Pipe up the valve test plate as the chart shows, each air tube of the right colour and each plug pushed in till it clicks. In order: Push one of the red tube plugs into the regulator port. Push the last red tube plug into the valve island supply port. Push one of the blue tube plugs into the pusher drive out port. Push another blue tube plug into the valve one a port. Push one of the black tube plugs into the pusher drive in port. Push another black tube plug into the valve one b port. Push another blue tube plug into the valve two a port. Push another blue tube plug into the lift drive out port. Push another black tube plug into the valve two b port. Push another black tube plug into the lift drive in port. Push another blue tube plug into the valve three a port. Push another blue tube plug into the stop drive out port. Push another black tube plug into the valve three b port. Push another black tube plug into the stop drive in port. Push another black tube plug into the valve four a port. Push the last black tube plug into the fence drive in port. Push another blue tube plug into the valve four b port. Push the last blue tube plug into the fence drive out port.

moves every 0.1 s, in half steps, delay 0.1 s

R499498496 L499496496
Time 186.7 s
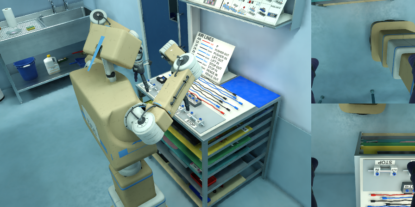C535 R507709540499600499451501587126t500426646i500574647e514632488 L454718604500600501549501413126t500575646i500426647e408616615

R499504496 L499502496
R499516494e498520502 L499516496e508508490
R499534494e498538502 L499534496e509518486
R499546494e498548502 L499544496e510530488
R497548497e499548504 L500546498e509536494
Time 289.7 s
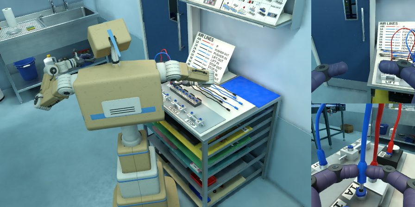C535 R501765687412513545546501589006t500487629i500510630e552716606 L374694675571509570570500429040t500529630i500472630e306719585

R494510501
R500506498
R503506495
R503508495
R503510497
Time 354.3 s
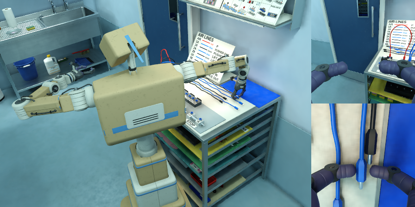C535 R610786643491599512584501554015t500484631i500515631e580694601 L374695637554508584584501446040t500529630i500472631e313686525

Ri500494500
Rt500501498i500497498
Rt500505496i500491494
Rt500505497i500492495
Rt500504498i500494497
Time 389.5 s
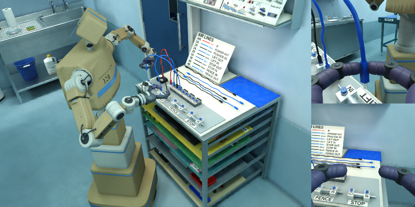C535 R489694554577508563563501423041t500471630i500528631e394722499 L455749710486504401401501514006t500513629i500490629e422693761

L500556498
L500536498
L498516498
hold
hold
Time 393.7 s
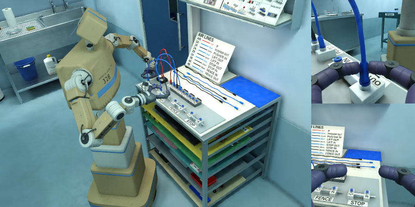C535 R489694554577508563563501423041t500471630i500528631e394722499 L455769710487505401401501513008t500514630i500489630e428710753

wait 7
Lt500499499i500502499
Lt500501500i500499500
Lt500502500i500498500
Lt500504500i500496500
Lt500507500i500492500
Lt500505500
hold
hold
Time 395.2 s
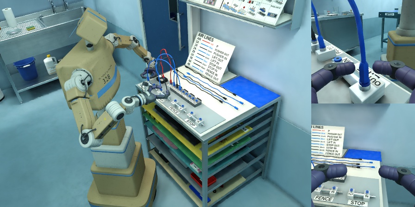C535 R489694554577508563563501423041t500471630i500528631e394722499 L455768710487505401401501513023t500521630i500481630e428709753

hold
hold
L497494503
L498488509
L498478519
L500464529t500501500i500499500
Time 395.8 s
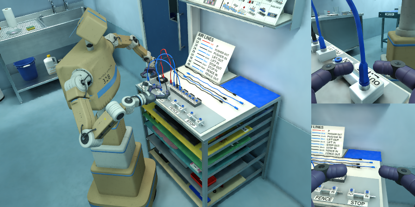C535 R489694554577508563563501423041t500471630i500528631e394722499 L455767711487505401401501513025t500521630i500480630e428709753

L503436532t500508500i500492500
L505406532
L504384526
L499378515t500502500
L497376505
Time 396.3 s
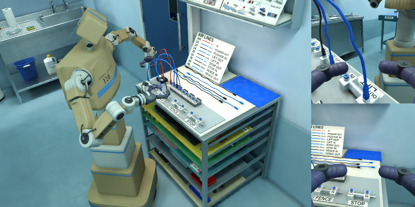C535 R489694554577508563563501423041t500471630i500528631e394722499 L456745719487506401401501513040t500529630i500472630e424694760

L498376498498500500500
L498374498498496500500
L496376499498494500500
L497378497498490500500
L500380492498484500500
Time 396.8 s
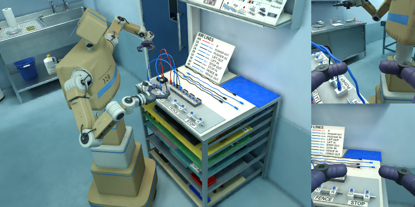C535 R489694554577508563563501423041t500471630i500528631e394722499 L456713719490506401400501510040t500529630i500472630e409673765

L513406477500482500500
L529450455500482500500
L542476439500480500500e476566503
L553488425500480500500e490564500
L562490410500478500500
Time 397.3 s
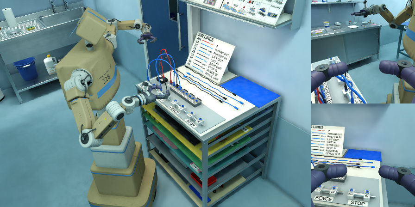C535 R489694554577508563563501423041t500471630i500528631e394722499 L464696709507507400400500493040t500529630i500472630e396677765

L570492400500478500500
L570492400500478500500
L568492401500478500500
L566494403500478500500
L567496405500480500500
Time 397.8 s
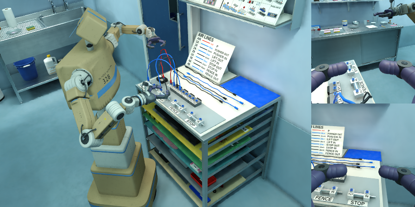C535 R489694554577508563563501422041t500471630i500528631e394722499 L483695683524508403403500476041t500529630i500472630e404684765

L569498405500480498500
L557498424500482498500
L532500452500488500500
Re502500502 L518498469500492500500e529508491
Re502500502 L515496474500492500500e526518490
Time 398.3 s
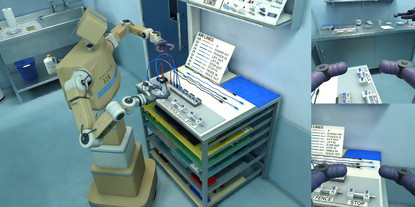C535 R490695553577508563563501423041t500471630i500528631e394722499 L498695665536508407407500464040t500529630i500472630e422680762

L518496471500492500500e528522488
L522494469498492500500e528524488
L520494471498492500500e528520488
L517494474500492500500e528518486
L521494465502488500500e533526482
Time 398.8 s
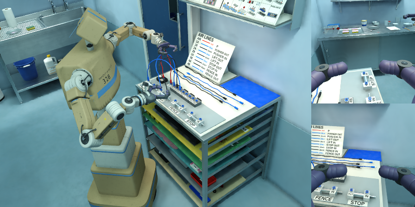C535 R489695553577508563563501423041t500471630i500528631e394722499 L503695657542508409409500458040t500529630i500472630e429684759

L525494457502484500500e540532477
L518494469500488500500
L506496488
hold
hold
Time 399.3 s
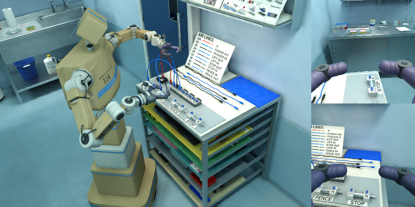C535 R489695553577508563563501423041t500471630i500528631e394722499 L508694651549509413413500451040t500529630i500472630e436689756

hold
B500499503
B500496508
B500493515
B500491522
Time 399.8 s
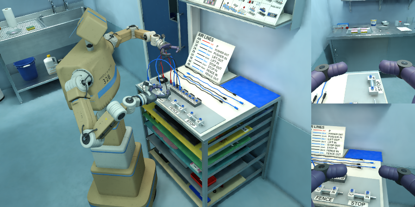C535 R490694554576508564564501424041t500471630i500528631e395722498 L508694652551508414414499449040t500529630i500472630e434689755

B500488528
B500486534
B500483540
B500480545
B500478551
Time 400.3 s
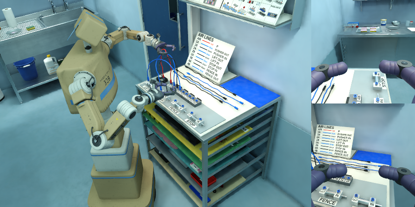C535 R497694561568508573573501432041t500471630i500528631e408722494 L502694660561508421421500439040t500529630i500472630e418689754

B500476557
B500474562
B501472566
B501470570
B501467576
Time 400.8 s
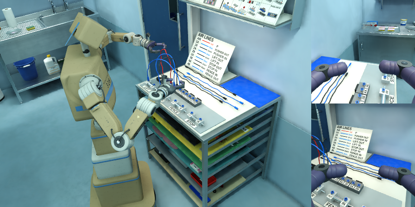C535 R507694575549508587587501451041t500471630i500528631e434722490 L489694673577508437437500423040t500529630i500472630e388689745

B501467577
B501466580
B501465582
B501464583
B501464583
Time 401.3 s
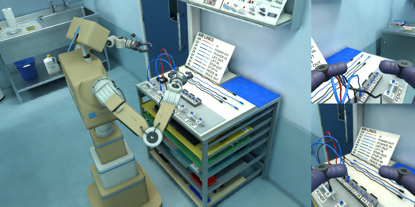C535 R514694596521508597598501479041t500471630i500528631e470722493 L469694684592509463463500407040t500529630i500472630e350689724

B501464585
B502464586
B502464584
B501463585
B501464584
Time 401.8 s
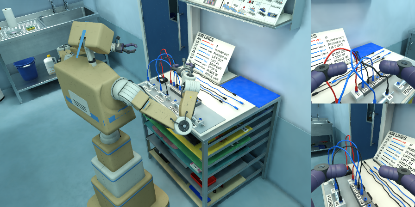C535 R516694620489508599599501511041t500471630i500528631e505722508 L444695689599509494494499400040t500529630i500472630e320689690

B501466580
B501466580
B501467576
B501469572
B501471568
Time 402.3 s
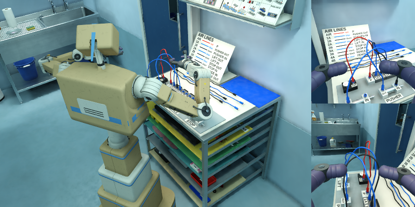C535 R510694641461508592592501539041t500471630i500528631e533722532 L422694686597509523523500403040t500529630i500472630e302689649

B501472566
B501474561
B500476555
B500478550
B500482544
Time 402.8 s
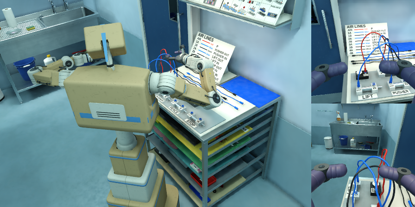C535 R501695656441508580581501559041t500471630i500528631e550722556 L405694680589509545545500411040t500529630i500472630e297689615

B500484539
B500486532
B500489526
B500492519
B500494513
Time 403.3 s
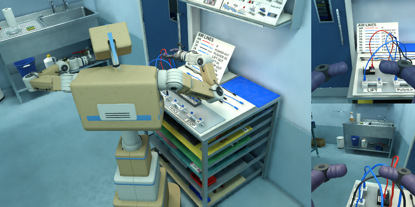C535 R495695663431508572573501569041t500471630i500528631e556722571 L397694675583509555556500417040t500529630i500472630e297689596

hold
hold
hold
R509496494492498492500
R528496488482494482500
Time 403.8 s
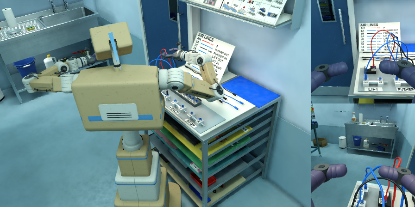C535 R494695664430509571571501570041t500471630i500528631e557722573 L395694674582509557557500418040t500529630i500472630e298689592

R565498477473488473500
R597498468470484468500e559382497
R613502462472482467500e555370481
R612506461475482471500e538380479
R597512466480486476500e521404485
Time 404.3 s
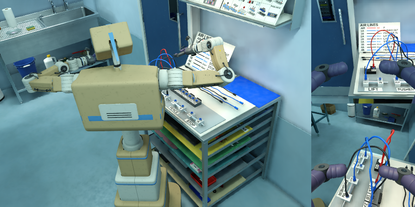C535 R513696658429539558564501577041t500471630i500528631e570697573 L396694674582509557557500418040t500529630i500472630e298689592

R576516473485492481500e507438496
R569518476488494482500e500450502
R568524474488494482500e502444498
R570530474487496480500e501440494
R574534473487498480500e497442497
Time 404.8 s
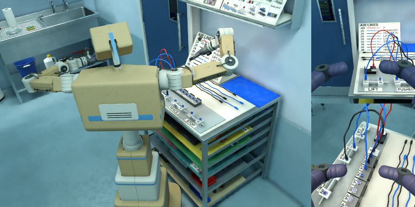C535 R536702650433558545557501582041t500471630i500528631e573678569 L396694674582509557557500418040t500529630i500472630e298689592

R580544472485504479500e495450497
R586558471484508475500e494462501
R586572471479512472500e496476501
R583580469477516468500e497484503
R575582471474524467500e499490496
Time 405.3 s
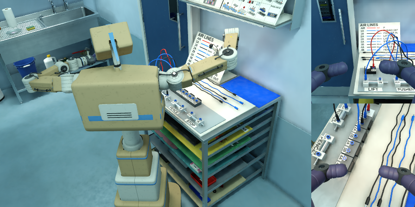C535 R561719642450578537562502579041t500471630i500528631e573667567 L396694674582509557557500418040t500529630i500472630e298689592

R568588474470532466500
R556596477468534468500
R545606482468530468500
R530614489469522472500
R518618496472516477500
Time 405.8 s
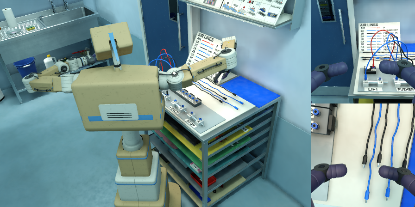C535 R578746635482596522580502560041t500471630i500528631e572668569 L396694674582509557557500418040t500529630i500472630e298689592

R506614499482510484500
R500600498
R497580497
R497554497
R497530497
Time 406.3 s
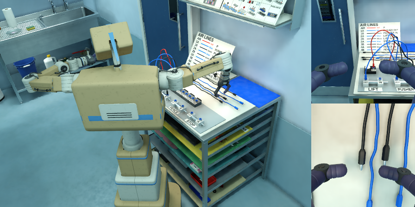C535 R580772635491599512584501555041t500471630i500528631e569678580 L396694674582509557557500418040t500529630i500472630e298689592

hold
hold
hold
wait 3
R496496499
hold
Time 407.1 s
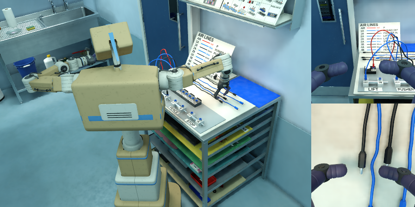C535 R580775635491599512584501555041t500471630i500528631e569680580 L396694674582509557557500418040t500529630i500472630e298689592

hold
hold
R495518497500502500500t500507500i500495500
R491538498500506500500
R494540499i500495500
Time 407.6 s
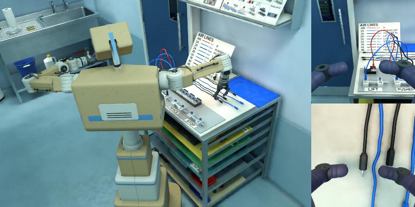C535 R579778635491599512584501554036t500474630i500526631e569681581 L396694674582509557557500418040t500529630i500472630e298689592

R498530498i500495500
R499522496t500501500i500495500
R497514497t500501500
R490506494t500502500i500497500
R485500489t500499500i500498500e504506489
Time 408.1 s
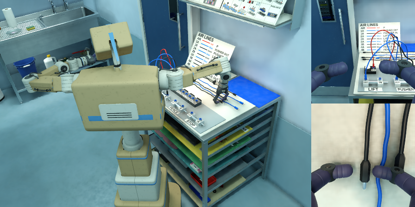C535 R579785635492599512585501552025t500479630i500520630e567685583 L396694674582509557557500418040t500529630i500472630e298689592

R480498486t500502499i500493498e508510488
R482498485t500506497i500488495e506504488
R492500492t500508496i500487494
R502502498t500500501i500504502
R502504500
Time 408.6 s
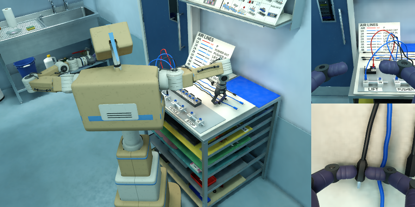C535 R576785633492599512585500552009t500484627i500509626e569686579 L396694674582509557557500418040t500529630i500472630e298689592

R498504500t500497503i500510505
Rt500499501
Ri500506503
Rt500506500i500498502
Rt500506501
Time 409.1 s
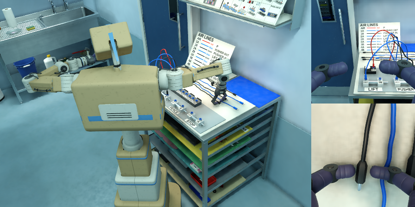C535 R576786633492599512585500552018t500482629i500517629e569687580 L396694674582509557557500418040t500529630i500472630e298689592

Ri500496501
Rt500503500i500496500
Rt500500499i500498499
Rt500503497i500492496
Rt500507495i500486493
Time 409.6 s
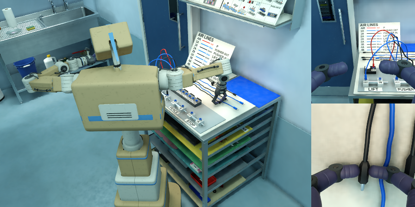C535 R576786633492599513585500552011t500487630i500515630e569686580 L396694674582509557557500418040t500529630i500472630e298689592

Rt500508495i500486493
Rt500505498i500491497
Ri500491496
R499498496t500505498i500490496
R497490497t500506497i500489495
R497478497i500488494
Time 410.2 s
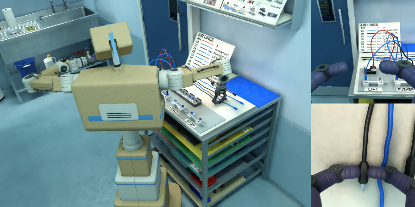C535 R576786633492599513585500552007t500489628i500512629e569686580 L396694674582509557557500418040t500529630i500472630e298689592

R498456500t500508496i500487493
R497436503i500486493
R490410510505498503500
R484388520510496508500t500510495i500484491
R477380524518492515500
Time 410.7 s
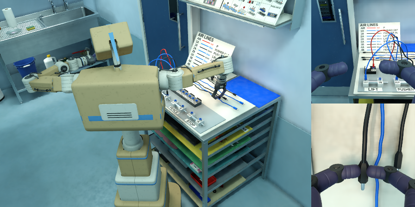C535 R575773635491599514585500553006t500489629i500512630e571681576 L396694674582509557557500418040t500529630i500472630e298689592

R469384527525486519500t500511493i500483489e509466469
R460388532528480524500t500512493i500482488
R452396533530474526500t500512492i500481487
R446404535531472528500
R438408534530468532500
